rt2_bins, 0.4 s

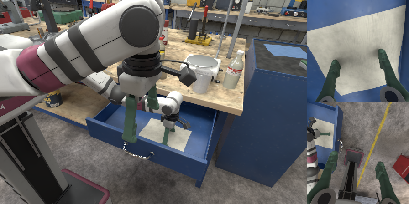R 525 36 1124, 0 0 -100, 0 -100 0, 100. L 505 348 746, 0 -8 -100, 0 -100 8, 100. Camera 655 -215 1379, -31 74 -59, 91 41 3

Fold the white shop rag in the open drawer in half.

0 128 128 128 128 128 128 0 129 111 128 127 127 126 0
